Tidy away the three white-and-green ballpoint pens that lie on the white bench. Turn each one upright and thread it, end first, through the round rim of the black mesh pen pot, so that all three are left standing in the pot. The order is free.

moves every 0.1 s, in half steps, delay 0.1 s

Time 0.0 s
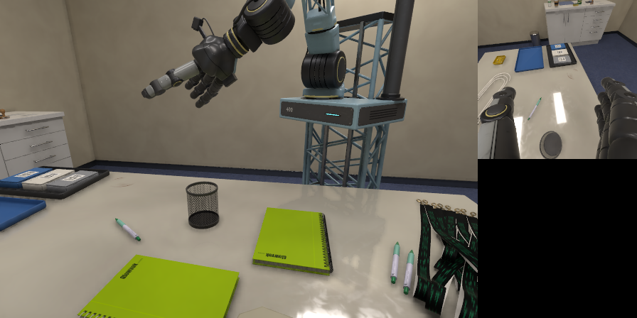C517 R462507416421554528538508592152t500408676i530590678m500590678r470590678e548382466

hold
Ri500503499r500503499
Ri500513494r500513494
Ri500520490r500520490
Ri500527483r500527483
Ri500521485r500521485
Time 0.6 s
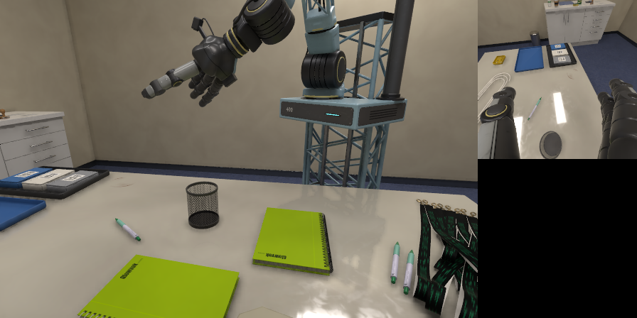C517 R462507416421554528538508592152t500408676i530606671m500590678r470606671e548382466

R500500500i500513490r500513490
Ri500507494r500507494
hold
hold
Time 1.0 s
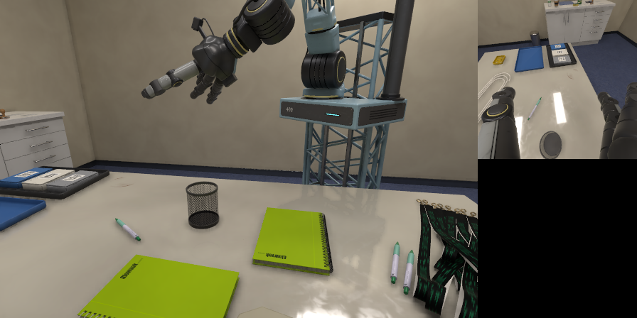C517 R462507416421554528538508592152t500407676i530624658m500590678r470624658e548382466

R496504505498504499500t500504500m500497500
R492510512494512498500t500507500m500493500
R486520521491524495500t500510500m500490500
R481530530485536494500t500510499m500490499
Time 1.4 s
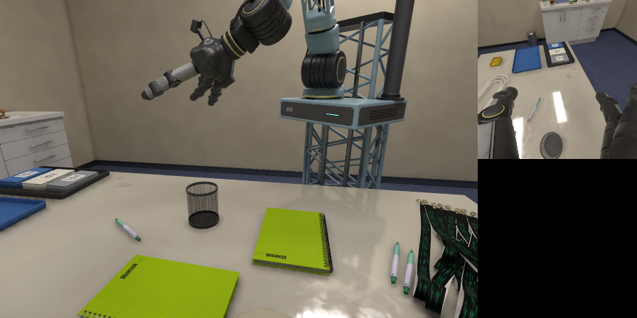C517 R461509418423556531544510589148t500413676i530625657m500584679r470625657e547383465

R478536535481544495500t500509499m500490499
R479538538481548495500t500508500m500490500
R484534537481550495500t500507500m500490500
R486534536481550495500t500506500m500490500
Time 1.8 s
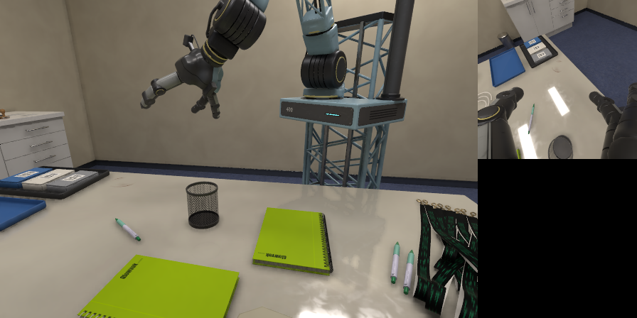C517 R457518427441565548574520564121t500425676i530625657m500569678r470625657e538388461

R489532532481550495500t500507500m500489500
R491530526483550495500t500507500m500489500
R492528523482552497500t500508499m500489500
R494528521482552497500t500509500m500489500
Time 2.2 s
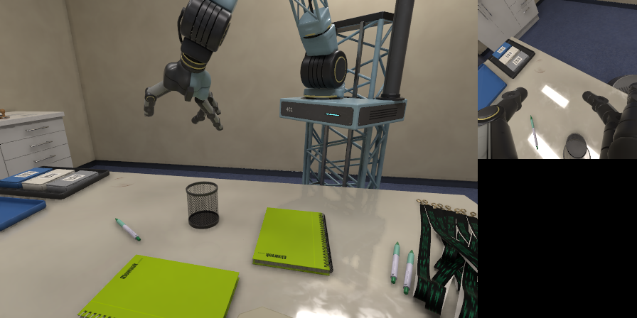C517 R456524433460573556591524533103t500432676i530625657m500558678r470625657e532391460

R493526517482550497500t500509500m500489498
R494524513482550497500t500509500m500488492
R495522509482552497500t500509500m500489487
R495522505485552496500t500509500m500490485
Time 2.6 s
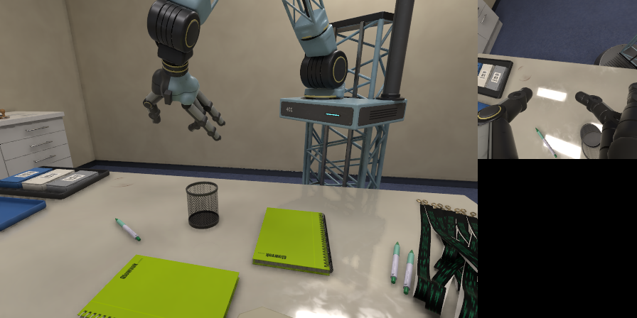C517 R455530436484581556596525492077t500441676i530625657m500542673r470625657e524395461

R492522498485552496500t500509499m500491490
R491522495485552496500t500510494m500490495
R488520492485552496500t500511490m500490499
R487520488485550496500t500511486m500495500
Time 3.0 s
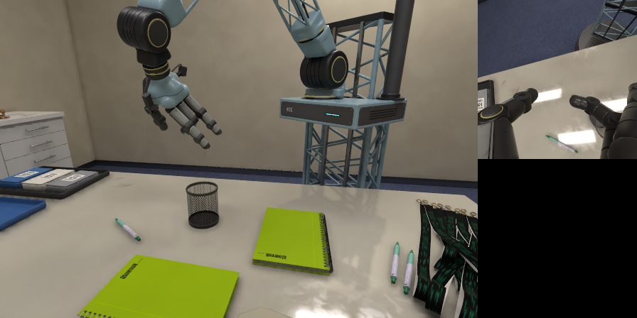C517 R454535435507587549586520453053t500453673i530625657m500530660r470625657e515400462

R483520485485552496500t500510487m500495500
R480520482485552494500t500509491m500496500
R474520480485552494500t500507496
R471520477485552494500t500506499
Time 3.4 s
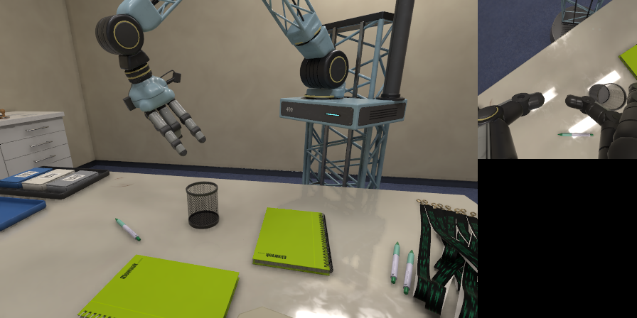C517 R451539431526591533561511422033t500467658i530625657m500523660r470625657e507405465

R468522474486552492500t500506501
R464524473484550489500t500506501
R458526472484550489500
R454528473487552488500t500500499i500499501m500497499r500499501
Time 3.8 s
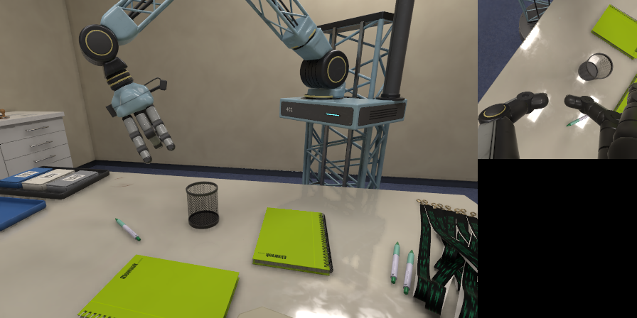C517 R444544425540591510527499404025t500473658i530625657m500522660r470625657e496413468

R452532472487550488500t500502498i500495504m500494497r500495504
R447536473485550486500t500502500i500500501m500501500r500500501
R444540476485550486500t500502500i500500501m500499500r500500501
R441546480486548484500t500501501i500503498m500503502r500503498
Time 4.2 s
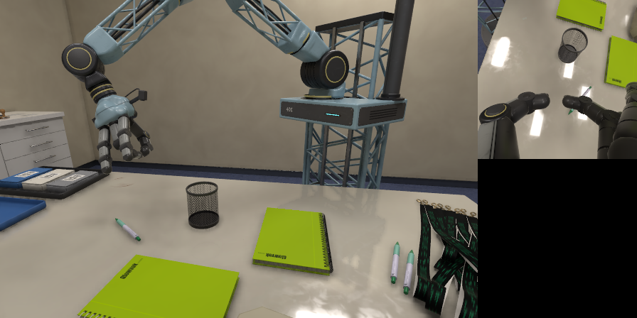C517 R431552418549585482484488402021t500476657i530624658m500520659r470624658e482428475

R439552481486546484500m500502501
R438558485486546482500
R441562490486544482500
R446564493486540482500
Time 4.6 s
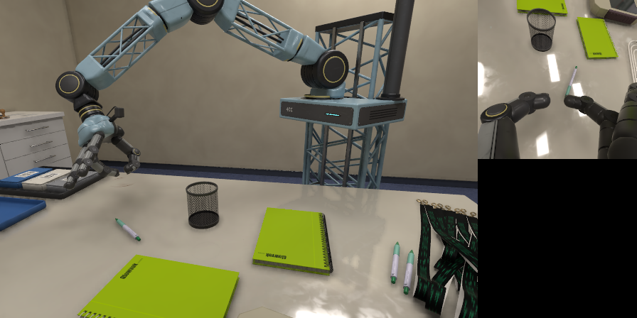C517 R419562414550577461454485412022t500476658i530625657m500522660r470625657e473441479

R455560498490534485500
R465552501491528487500
R477538500492520492500
R487526503495512495500
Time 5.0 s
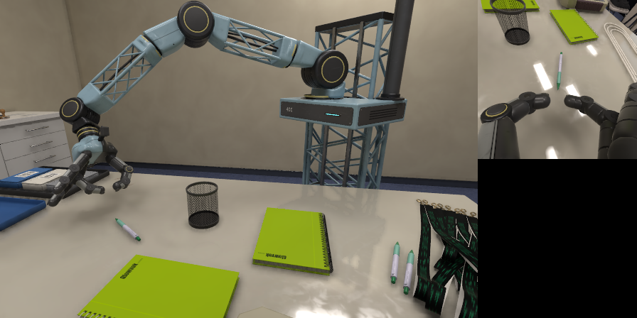C517 R410573413548568444434486426023t500476658i530625657m500522660r470625657e465458486

R494514500
R498506499500502500500
hold
hold
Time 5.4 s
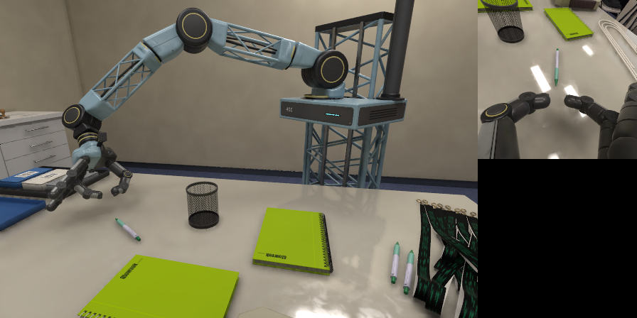C517 R409576413547566442431487429023t500476658i530625657m500522660r470625657e463462488

R502500499
R510502488
R519504476
R527508468e507490481
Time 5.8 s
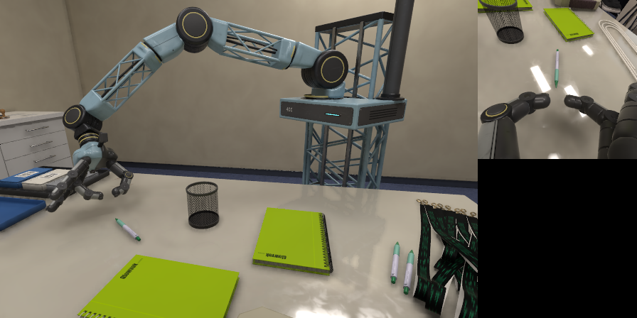C517 R410576411547566442431487429023t500476658i530625657m500522660r470625657e464461487

R533512463e509490475
R536516460e508492477
R535520462e505498483
R532526467e505502483
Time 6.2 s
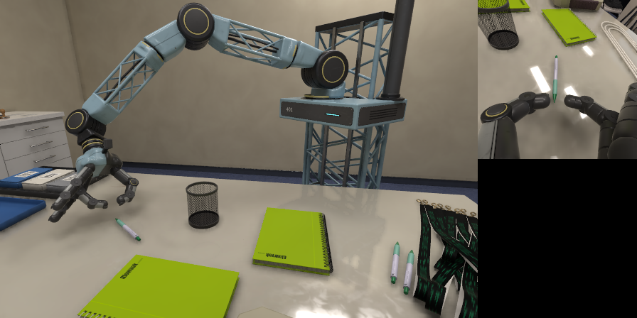C517 R417579403547566442431487429023t500476658i530625657m500522660r470625657e465460483

R526532472e504508485
R518532480e499516487
R511530491e498518493
R505522495e499512496
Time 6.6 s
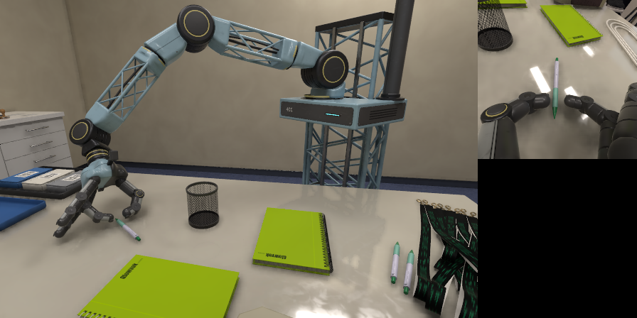C517 R422586398547566442431487429023t500476658i530625657m500522660r470625657e465462479

R502514499
R500506500
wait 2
Rt500503501m500496500
Rt500504501m500495500
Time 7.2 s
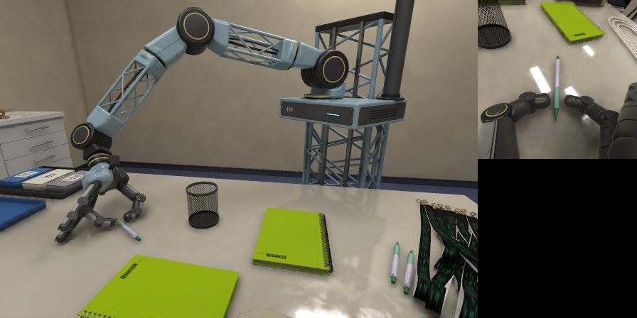C517 R423588398547566442431487429022t500476657i530625657m500522660r470625657e465464479

Rt500504501m500495500
Rt500503501m500495500
Rt500503501m500495500
Rt500503500m500495500
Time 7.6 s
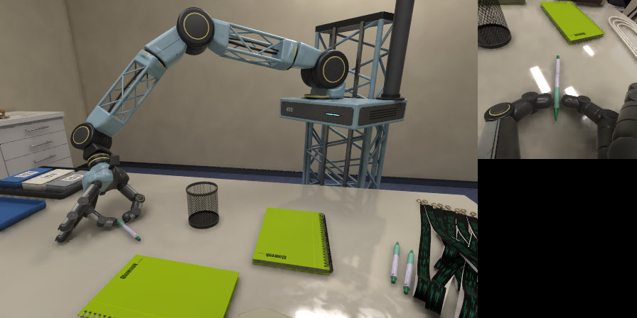C517 R423588398547566442431487429013t500480657i530625657m500516660r470625657e465464479

Rt500503500m500495500
Rt500504500m500495500
Rm500495500
Rt500499500m500498499
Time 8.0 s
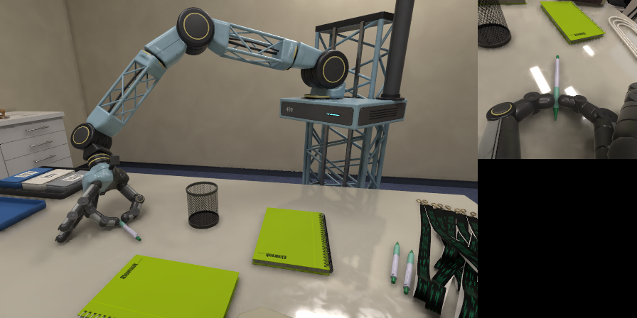C517 R423588398547567442431487429004t500484657i530625657m500511661r470625657e465464479

Rt500501499i500498501m500496497r500498501
Rt500503498i500494505m500493495r500494505
Rt500504498i500493506m500492495r500493506
Rt500505498i500492506m500491495r500492506
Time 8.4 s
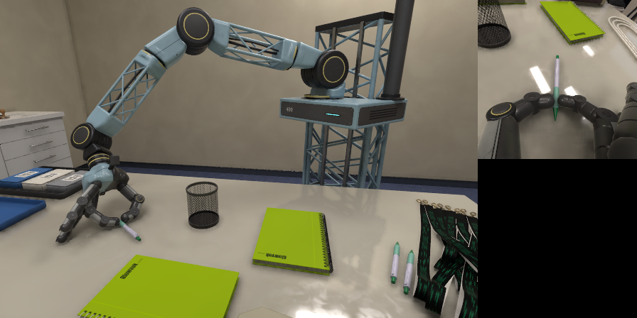C517 R422588398547566442431487429004t500483657i530622659m500510660r470623658e465464479

Ri500492506r500492506
Ri500492506r500492506
Ri500492505r500492506
R502500501501500498500i500492505
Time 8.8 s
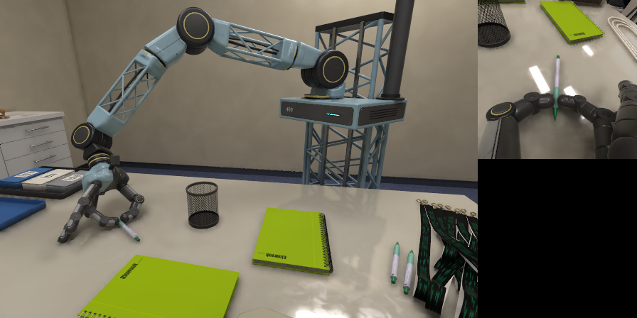C517 R422588398546567441431486429004t500483657i530613667m500510660r470619661e465464479

R502494501i500492505r500492506
R502480501i500492505r500492506
R499466502i500493504r500492505
R496456505t500504498i500496502m500493496r500492505
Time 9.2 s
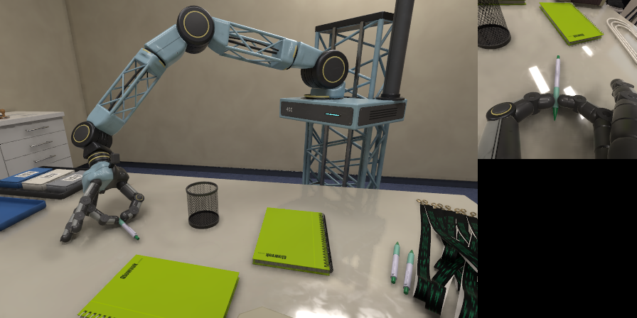C517 R422586398546566441431486429004t500483658i530603673m500510661r470613666e465462479

R494452507t500502499i500499500m500495497r500492505
R492456508i500502499m500496498r500492504
R490464508i500505497r500497501
R492476506i500506497r500502499
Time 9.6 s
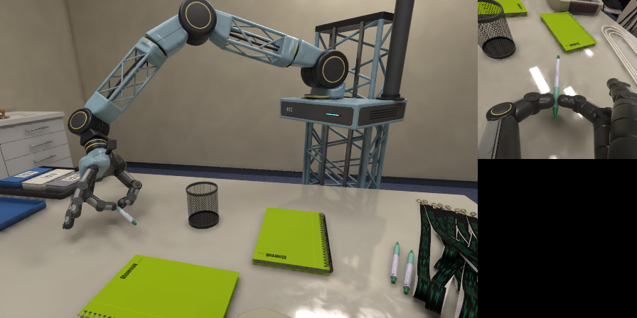C517 R421577399546567441431486429004t500483658i530599675m500510661r470603672e467456481

Ri500505497
Rr500504498
R500500500
Ri500502499
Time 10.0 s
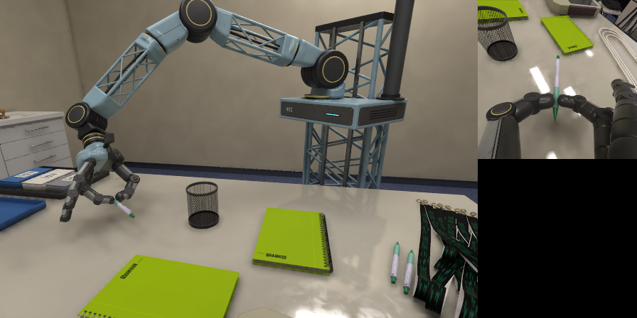C517 R420574400547566442431486429004t500483658i530605671m500510661r470606671e467454481

R502484501498500501500
R504458499496500505500
R508430500492500514500e521428531
R519414499486498529500e529402560
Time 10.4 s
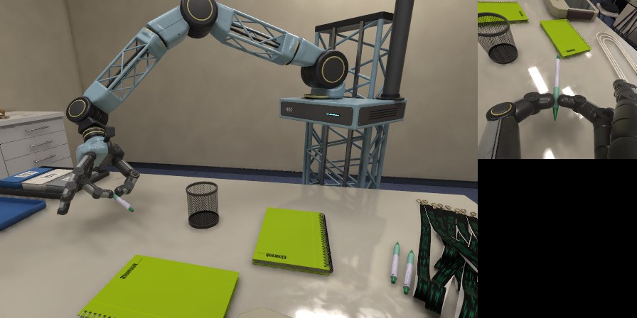C517 R421568399544567440431483430004t500483658i530607670m500510661r470607670e468450483

R525416499481498540500m500495497
R530428498481496547500
R535440495484496550500t500503499i500499500m500495497r500498501
R536448496490496553500i500497501m500495497r500496503
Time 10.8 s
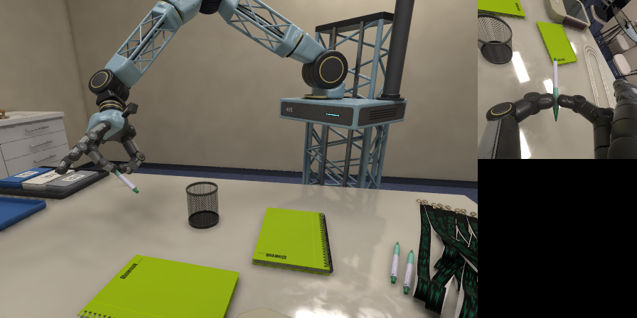C517 R427550398521569431445450433003t500483658i530607670m500509660r470606670e479424499

R540452499493494554500t500504498i500495503m500494497r500493504
R545456496500494554500i500492504m500493496r500493504
R549460495504494553500t500505497i500492504
R553464496508492552500r500496502
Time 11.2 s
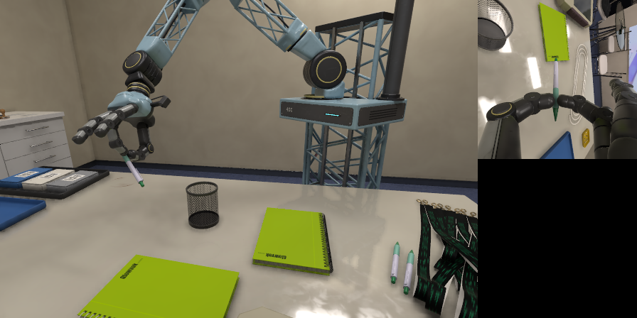C517 R434541397498572430469433432003t500483658i530600674m500509660r470600674e487412508

R552468498515492552500i500496502m500492496r500497501
R552472498520492549500r500497501
R557476495524492548500t500505498m500493497r500498501
R557478495528490547500m500492496e558446454
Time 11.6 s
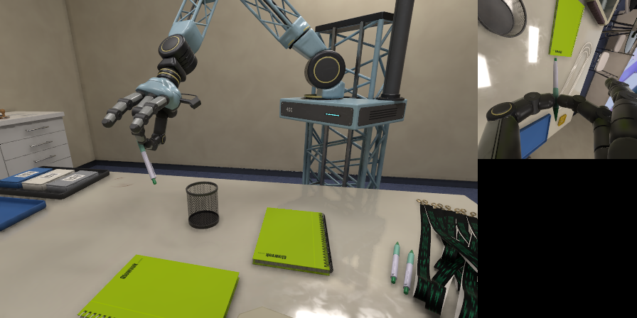C517 R445535397475574438500436423003t500484658i530595676m500509660r470596676e495404516

R555482496532490542500t500505497e569442432
R554488498534490536500r500499500e574446421
R552492498537490533500e570456420
R554492498543490531500e561468423
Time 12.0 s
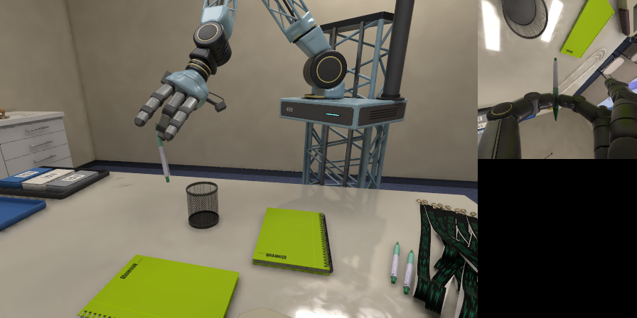C517 R458531397454577455525463411003t500484658i530595676m500509661r470594676e511391501

R556496499544490527500e548480430
R560502500542492520500e541486435
R556506501536494514500
R546506498523496508500
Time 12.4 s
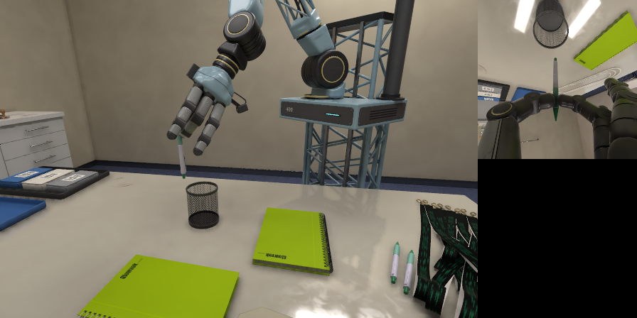C517 R471531397444579475536495407003t500484658i530595676m500509661r470594676e520387488

R530506498510498503500
R513504499t500504498m500494497
Rt500503498i500502499m500496498r500503499
Ri500506497r500507497
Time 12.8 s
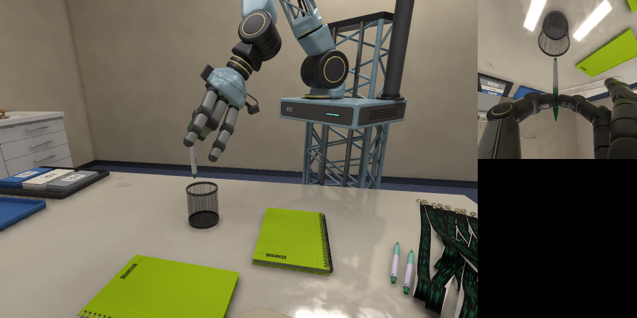C517 R475532397443579478537500407003t500484658i530595676m500509661r470594676e521387485

Ri500509496r500509496
R502504501i500508496r500508496
R511516499i500506497
R515532498502500499500r500503498
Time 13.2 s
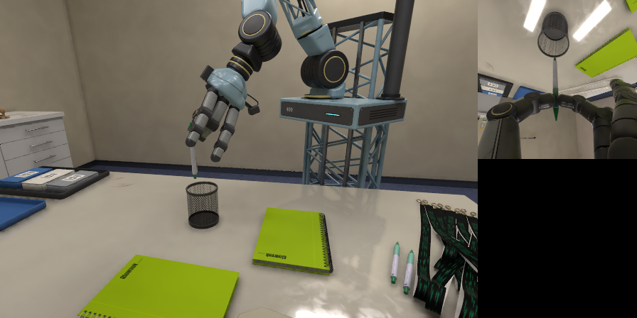C517 R475533397443579478536500407003t500484658i530604672m500510661r470604672e521387485

R513548497
R509560498
R504564499e445546472
R502564501e445550474
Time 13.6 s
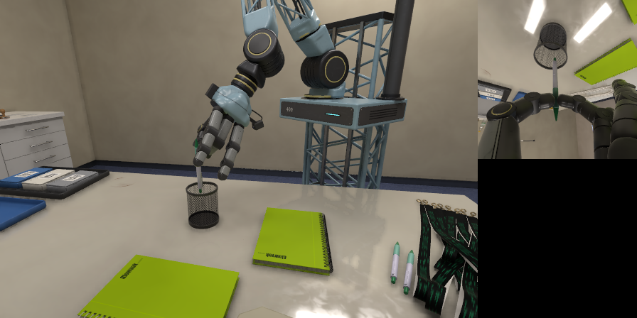C517 R477544397444580479536501407003t500484658i530606671m500510661r470606671e514393480

R500564500i500501499r500501499e449550474
R502560501
R502550501
R500538500
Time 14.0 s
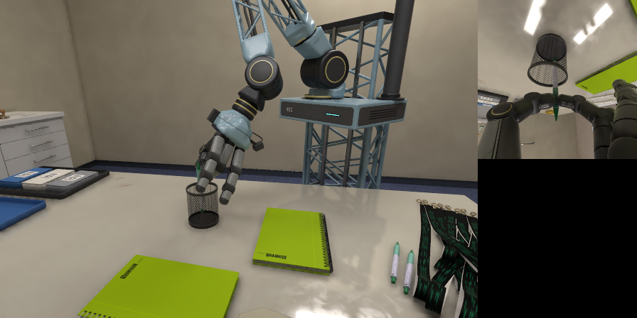C517 R478558397444580479536500407003t500484658i530607670m500510661r470607670e502406473

R500524500
R500514500
hold
hold
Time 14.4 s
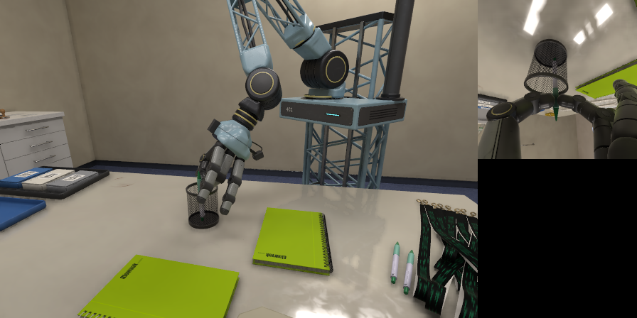C517 R478562396444580478536500407003t500484658i530607670m500510661r470607670e499409471

R502500501m500497498
Rt500501499m500499499
Rt500499500m500501500
hold
Rt500498500m500501500
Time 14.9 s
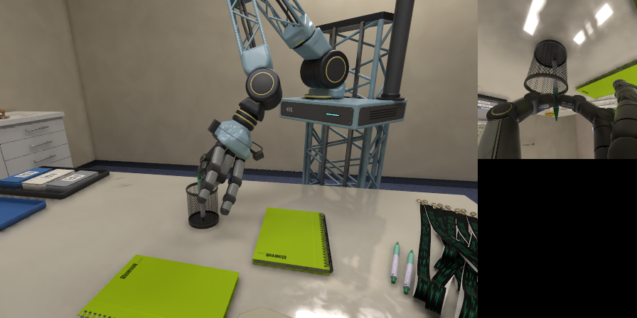C517 R478562397444580478536500407003t500484658i530607670m500510661r470607670e499409471

Rt500496500i500508495m500506500r500508495
Rt500493500i500513491m500509500r500512492
Rt500492500i500513490m500510500r500513491
Rt500495500i500509493r500510493
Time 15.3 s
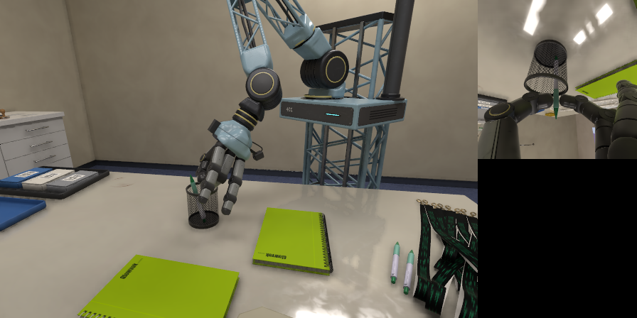C517 R478562397444580478536500407012t500480658i530614666m500515661r470614665e499409471

Rt500498500i500506495r500506495
hold
Rt500501500r500502498
Ri500501499m500500499r500504496
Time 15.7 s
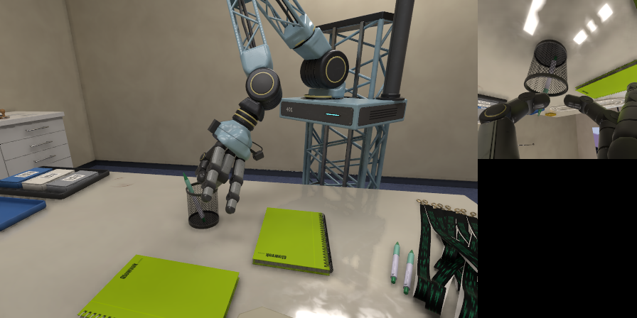C517 R478562397444580478536500407023t500475658i530624658m500521661r470621660e499409471

hold
Rr500505496
Rr500503497
R500498500r500503497
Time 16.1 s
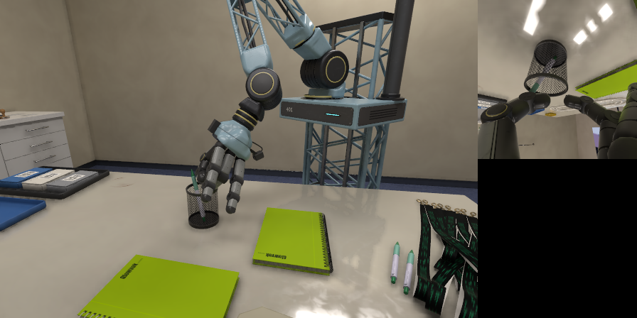C517 R478562397444580478536500407022t500476658i530624657m500521660r470622659e499409471

Rr500501499
hold
hold
R506482502
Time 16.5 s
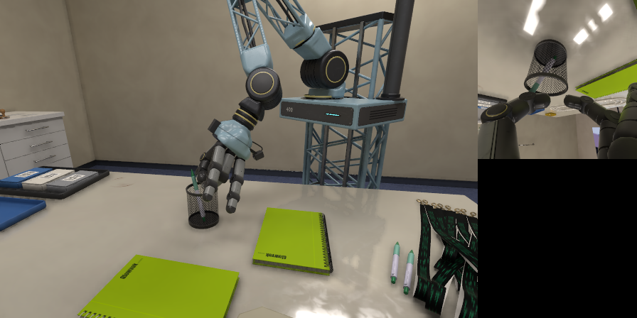C517 R478562396444580478536500407022t500476658i530625657m500521660r470625657e500409471

R515460500e526468518
R535432493e550448520
R554418486498502499500e572434518
R576416473494506498500e577438507
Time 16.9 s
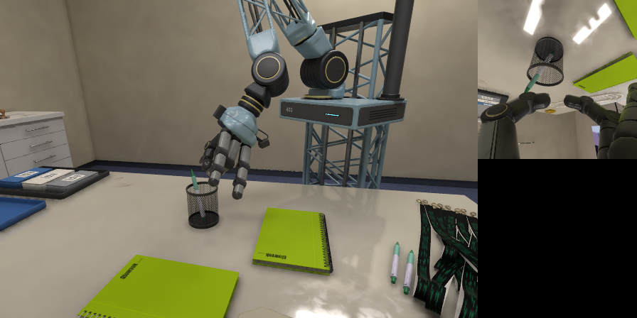C517 R483551396444580478536500407022t500476658i530624657m500521660r470625657e506402474

R588428466490512497500e569452498
R589446462483522493500e553470490
R587460464474532491500
R579470468468538489500
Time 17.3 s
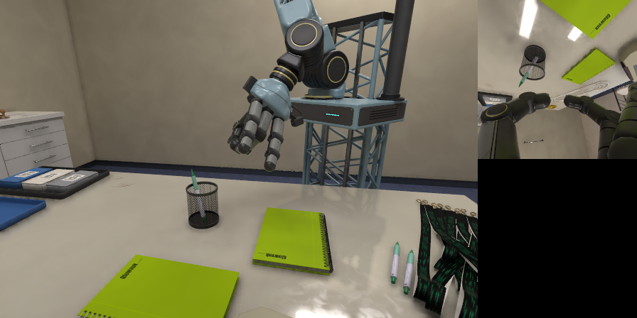C517 R501537388444579476524488404022t500476658i530625657m500521660r470625657e520392474

R576480471466538489500
R576486473466538489500
R575490475466536489500
R577494478466536487500e510508470
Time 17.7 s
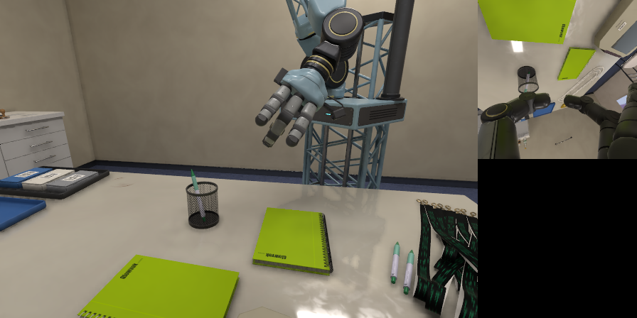C517 R518533382443577473494463407022t500476658i530625657m500521660r470625657e526390469

R578496480467536485500e508512465
R580500481467536485500e513512460
R580504483464536486500e517516455
R581508485464536486500e515520452
